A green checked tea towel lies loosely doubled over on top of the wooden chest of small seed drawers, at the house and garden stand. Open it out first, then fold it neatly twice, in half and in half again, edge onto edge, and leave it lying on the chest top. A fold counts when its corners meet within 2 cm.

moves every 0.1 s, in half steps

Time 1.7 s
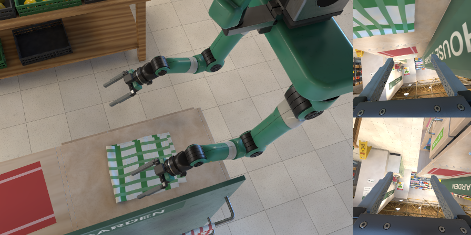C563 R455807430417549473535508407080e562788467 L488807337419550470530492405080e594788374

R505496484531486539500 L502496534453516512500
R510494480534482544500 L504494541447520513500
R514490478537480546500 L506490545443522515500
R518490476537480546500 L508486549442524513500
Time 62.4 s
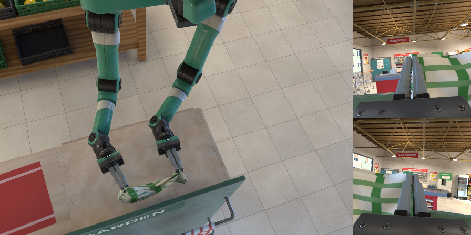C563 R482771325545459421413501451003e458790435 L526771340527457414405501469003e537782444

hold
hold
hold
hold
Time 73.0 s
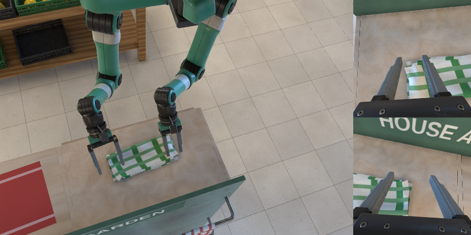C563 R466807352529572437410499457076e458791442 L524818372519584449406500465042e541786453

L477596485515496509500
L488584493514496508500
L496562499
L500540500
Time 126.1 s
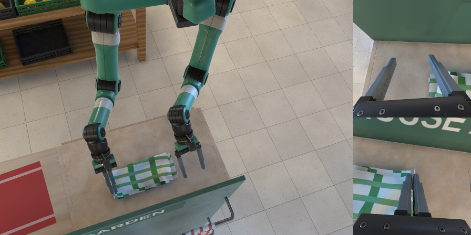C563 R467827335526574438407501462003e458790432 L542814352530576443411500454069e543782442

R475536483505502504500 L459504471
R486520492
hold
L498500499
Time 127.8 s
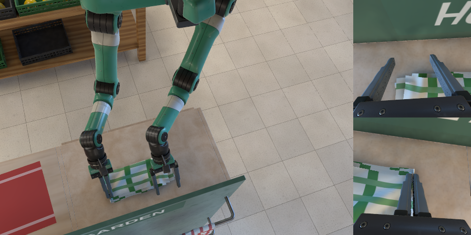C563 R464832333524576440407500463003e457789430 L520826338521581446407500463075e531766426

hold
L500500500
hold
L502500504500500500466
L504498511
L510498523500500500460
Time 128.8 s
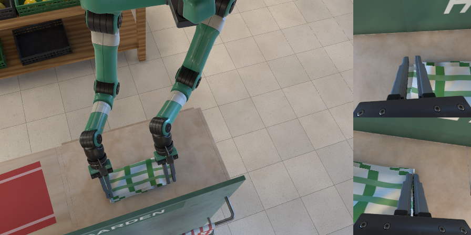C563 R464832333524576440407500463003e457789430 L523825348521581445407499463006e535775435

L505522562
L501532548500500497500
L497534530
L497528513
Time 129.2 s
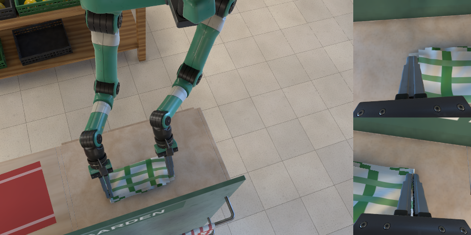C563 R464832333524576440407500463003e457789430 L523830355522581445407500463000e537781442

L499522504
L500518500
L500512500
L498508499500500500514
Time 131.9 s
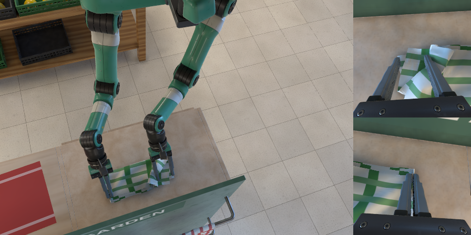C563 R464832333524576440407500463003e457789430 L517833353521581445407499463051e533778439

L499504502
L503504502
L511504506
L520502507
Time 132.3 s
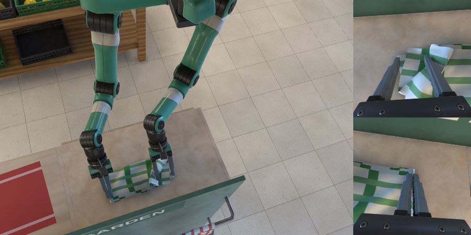C563 R464832333524576440407500463003e457789430 L518833354522581446407500463051e533778439

L524502511
L526502512
L524502511
L521502509
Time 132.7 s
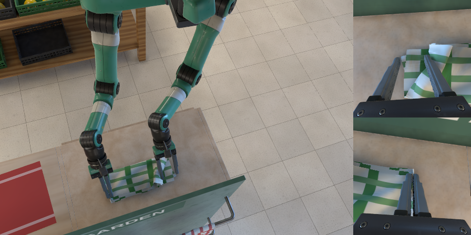C563 R464832333524576440407500463003e457789430 L522833355522581446407500463051e536780442

L514500505
L508492503
L503482500501500498506
L499468492
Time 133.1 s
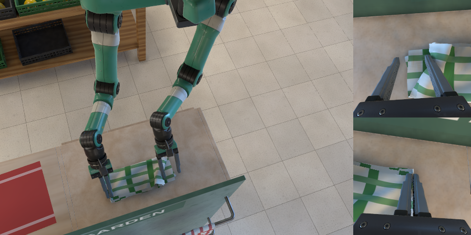C563 R464832333524576440407500463003e457789430 L523832356522581446407500463057e537781443

L493458480500500500514
L483458459
L473464439
L463478426
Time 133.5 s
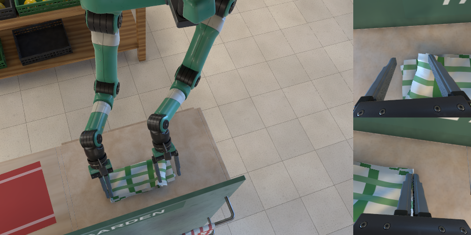C563 R464832333524576439407500463003e457789430 L520825349522581446407500463068e535777437

L458490427
L461500442
L469504461500500500503
L482504481
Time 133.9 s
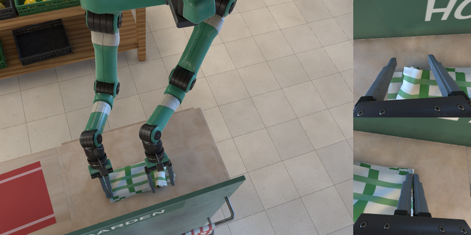C563 R464832333524576439407500463003e457789430 L514825339522581446407501463068e528764426

hold
hold
hold
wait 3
L504500508500500500497
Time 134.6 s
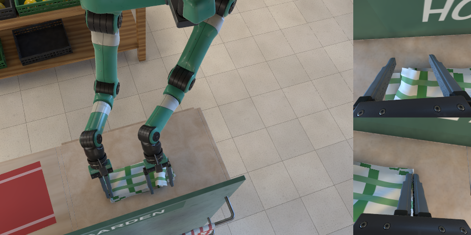C563 R464832333524576440407500463003e457789430 L513825339522581446407500463071e527762425

L511502519500500500491
L524504538
L533504556
L538504565497500500500
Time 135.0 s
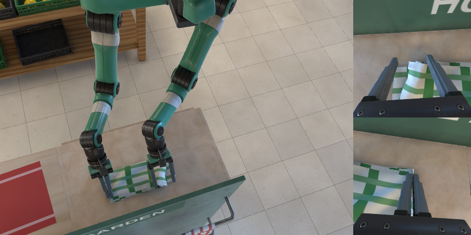C563 R464832333524576440407500463003e457789430 L517826345522581446407500463062e531770431

L538504565
L531504552
L523502535
L513502520
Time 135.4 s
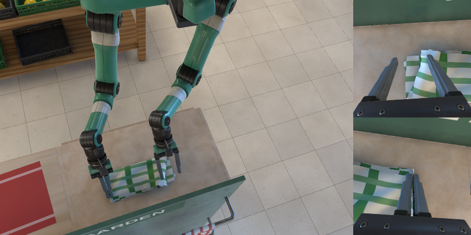C563 R464832333524576440407500463003e457789430 L522826354522581445407499463062e536779441

hold
hold
hold
L491508498502500501460
L484518498500500503460
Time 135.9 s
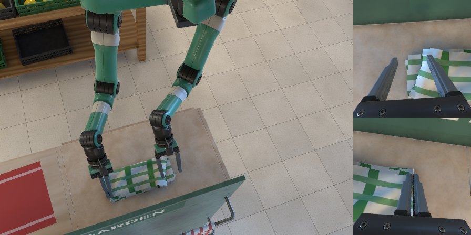C563 R464832333524576440407500463003e457789430 L522827354522581445407500463062e536780441

L490526500500500507460
L502530504497500508462
L509528505495500509500
L506522502497500508500
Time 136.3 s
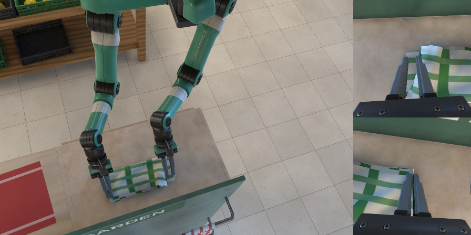C563 R464832333524576440407500463003e457789430 L522831355519581444407496463014e537781443

L502516501498500506510
L498508499500500503517
L494504498
L492502497
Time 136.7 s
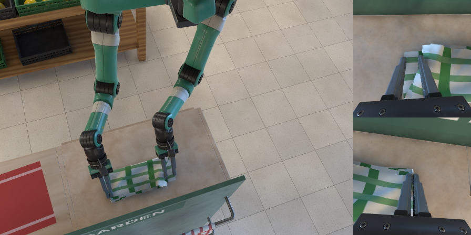C563 R464831333524576439407500463003e457789430 L522833354517581444407493463030e538781443

L491502498501500498500
L490502497501500496500
L491506498503500492500
L496508499504500488490
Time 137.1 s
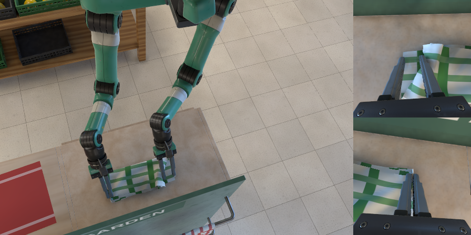C563 R464832333524576439407500463003e457789430 L520833354519581444407496463031e537780442

L496506499505500491490
L496506499502500494490
L494506498501500498490
L491504498502502501490
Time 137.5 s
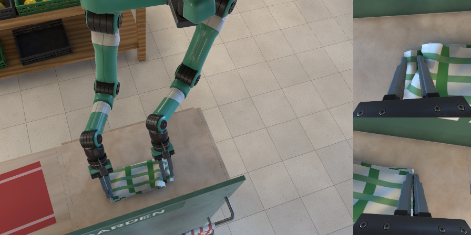C563 R464832333524576439407500463003e457789430 L520833354523581445407500462021e535779440

L488504496502502501490
L488506496502500501490
L488506496500500500494
L490504497500500500495
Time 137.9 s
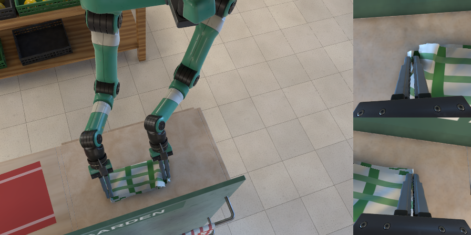C563 R464832332524576439407500463003e457789430 L518833353522581445407500463005e533777439

L491504498
L491504498502500501500
hold
L497506500502500501490
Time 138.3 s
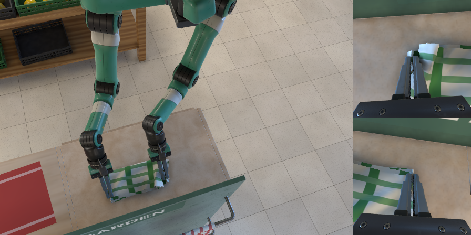C563 R464832332524576439407500463003e457789430 L517833352522581445407501463005e532776438

hold
L499504502
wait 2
R499494502497500498500 L499496504496500499500
R498484506491500495500 L498484506491500498500
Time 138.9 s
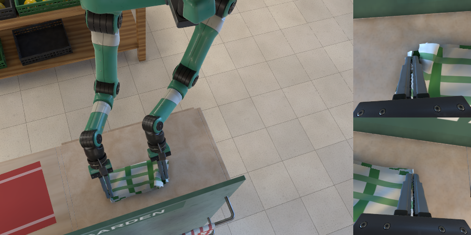C563 R464831333525575439407500463003e457789430 L516833352522580445407500463003e532777438

R497468513480500493500 L499464512482500494500
R498450519471500488500 L498446516473500489500
R495436526464500485500 L499430524464500485500
R496428532459500484500 L496422532459500484500
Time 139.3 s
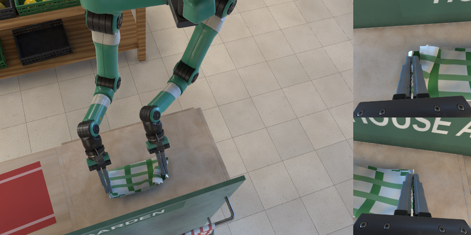C563 R463823336530563428407500462003e457791438 L516824355527569433407500463003e533781445

R494422538455502483500 L495418536456500482500
R493420542455502483500 L493416542453500482500
R491418551455500483500 L493416548453500482500
R490418555456500482500 L492416557453500482500
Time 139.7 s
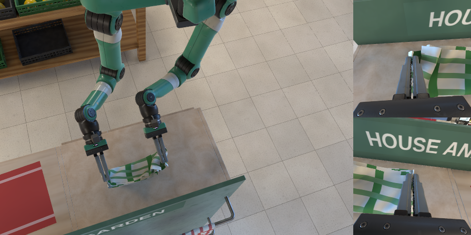C563 R462810343534540415407500462003e460792451 L515810363532547418407500463003e535786456

R490420563456500482500 L492416562453502482500
R488418564456500482500 L489416567453502482500
R488418569453500482500 L491414571455502483500
R488416571453500482500 L490414573455504483500
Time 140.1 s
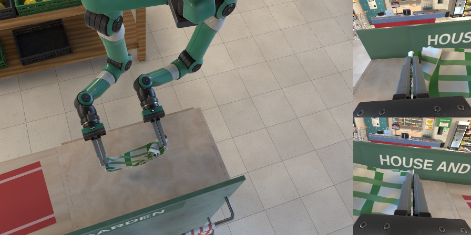C563 R460796354537514408407500462003e466791463 L513796374534521408406500465003e539789465

R488420571455502483500 L490418573459504484500
R489426567459502484500 L490426568463504486500
R493442552467502487500 L493442555472504491500
R494460538477500490500 L495460539480502493500
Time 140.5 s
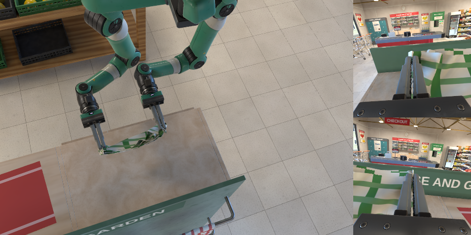C563 R459785365537491407407500463003e474789468 L512785385532501405405500468003e543791471

R497478520486500495500 L499478522488502496500
L498490509
R500496503
L500500500500500500500
L500500500
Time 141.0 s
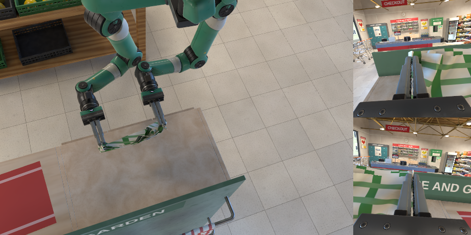C563 R459783367537486408407500463003e476788468 L512783387532497405405500468003e545791472

hold
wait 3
R502496494494500498500 L502494494494500498500
R505488486488500496500 L505488486486500495500
R508476476476500492500 L509478475476498492500
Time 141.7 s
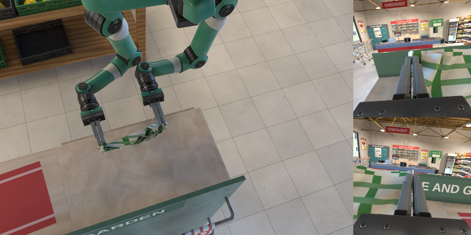C563 R459782366537483408407500463003e475788468 L512782386532494405405500468003e545791472

R510468467467500487500 L511468466466498489500
R512460461462500484500 L510460460458500486500
R513456460461500482500 L510456460455500483500
R512454461458500483500 L512454461455500483500
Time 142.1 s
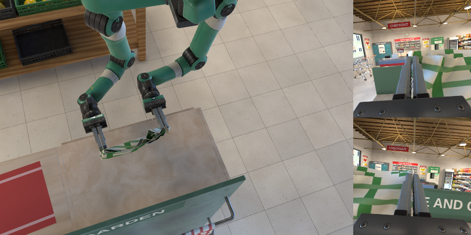C563 R461776360535462414407500462003e468790466 L514776380532471410406500467003e544791470

R511452463456500482500 L511450463455500483500
R511448463456500482500 L512448464455502483500
R511444466456502482500 L511444466454502485500
R510442467456502482500 L512442469455500486500
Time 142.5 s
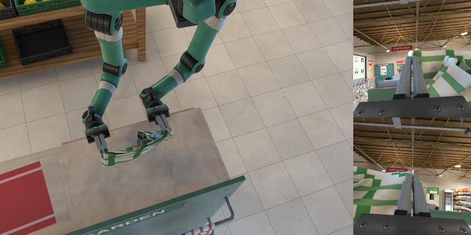C563 R463768354530439427408500462003e461792456 L516767374527446421405500467003e541789464

R508442470458502483500 L509442472458500486500
R505450476465502486500 L507450478464500488500
R503462482476502489500 L505464484475500491500
R502478491485500493500 L502478491485500493500
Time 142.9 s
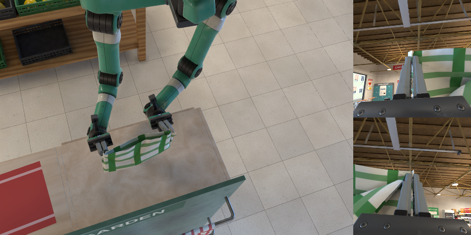C563 R464759350523422441407500463003e458792443 L517759369523428434405500467003e538787456

R501490496492500497500
hold
hold
hold
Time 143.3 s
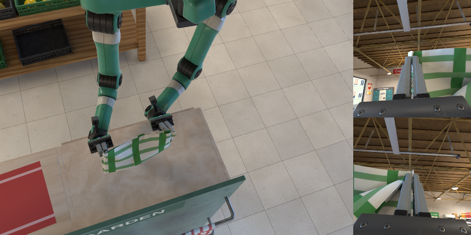C563 R465758349522420444407500463003e458791441 L517757369522426436406500467003e538786454

hold
hold
hold
hold
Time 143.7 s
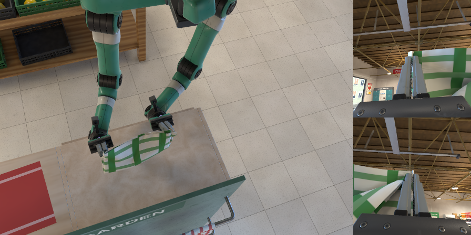C563 R465758349522420444407500463003e458791441 L517757369522426436406500467003e538786454

hold
hold
hold
hold
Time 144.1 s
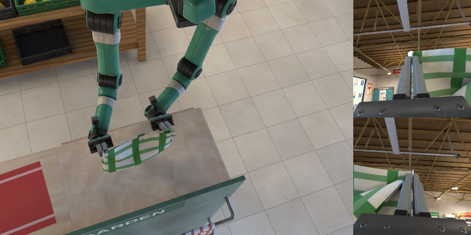C563 R465758349522420444407500463003e458791441 L517757369522426436406500467003e538786454

hold
hold
hold
hold
hold
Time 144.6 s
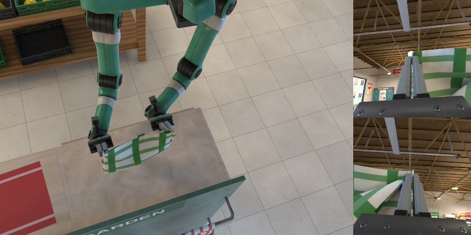C563 R465758349522420444407500463003e458791441 L517757369522426436406500467003e538786454

R497504510503500502500 L498506509503500502500
R493512522509500505500 L493512522509500505500
R486526542520500507500 L486528542520500507500
R482540557529500512500 L482540557529500512500
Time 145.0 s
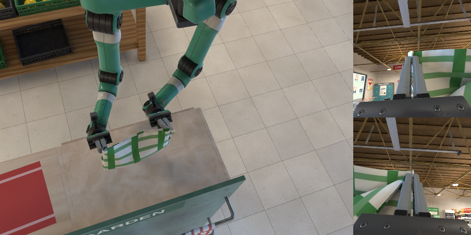C563 R463760353525425439407500462003e459792446 L516760373524431432406500467003e539787458

R481550558536500515500 L482552557537502514500
R484556551541502516500 L485558549542502514500
R490560533542502517500 L490560530542500514500
R495562516542502517500 L495562516542500514500
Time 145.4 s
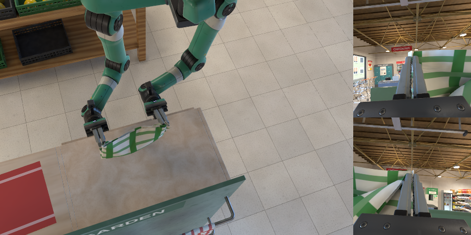C563 R461770361531444423407500463003e464791461 L514770381528451418405500468003e542790467

R499562502543500516500 L499562502543500516500
R502562491545500517500 L502564491545500514500
R504564485545500517500 L504564485546500515500
R505564481544500518500 L505564481545500514500
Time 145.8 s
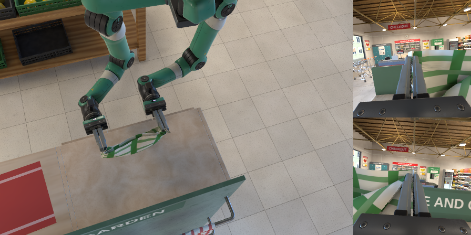C563 R461780360536468412407500462003e468790466 L514780380532476408406500467003e544791470

R508564476544500518500 L508562476543500516500
R510562470544500518500 L509562469543500516500
R514562463544500518500 L512560461543500516500
R514560455544498518500 L514560455543498516500
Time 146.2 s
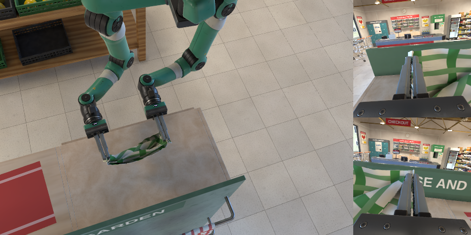C563 R463791355538494408408500462003e468790466 L516791374533502406406500467003e543790469

R515560451544498518500 L517560452542498514500
R516562449544498518500 L515562451541498516500
R515562451544498518500 L517562452542498517500
R515564451544498518500 L517564452543498516500
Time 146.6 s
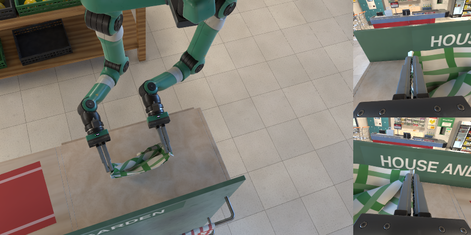C563 R466801347539521410408500460003e463791460 L518801366533528410406499465003e541789464

R514564453543498520500 L517562452543500516500
R514566453543498520500 L517564452543500516500
R514568453543498520500 L517568452545498517500
R515572451543498520500 L515572451545498517500
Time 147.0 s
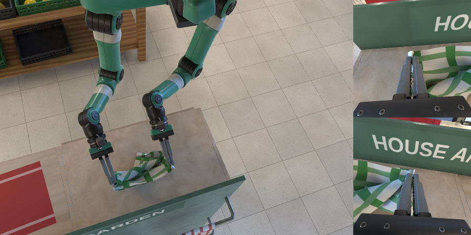C563 R469812338537546419409500458003e459792449 L521812358530552420406500465003e539787456

R515576451541496519500 L515578454544498518500
R515580454539496518500 L517580455542498517500
R514578458535496517500 L514578458541498516500
R512572464531496516500 L512572464535498514500
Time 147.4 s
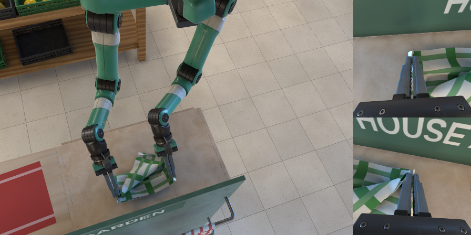C563 R471825331533566432410500456003e457790434 L524825350525572436407500463003e537782444

R509556475523496513500 L509556475526498512500
R508538483514498508500 L508540483517500508500
R503522492508498503500 L503522490509500505500
hold
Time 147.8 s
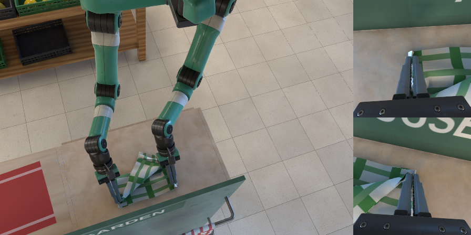C563 R472831328531573439411500455003e458788426 L525832347522579443407500463003e536777437

L498502499
R500500500
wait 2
L500506500
L500512500500500500510
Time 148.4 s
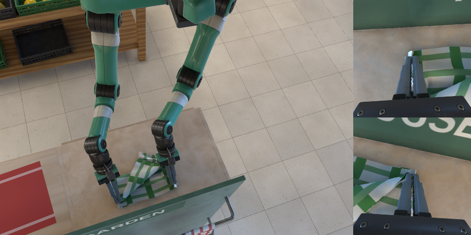C563 R472832328531573439411500455003e458788426 L525832347522580444407500463003e536777436

L502512501500500500507
L503506502500500500515
L508504503
L509504505503500500515
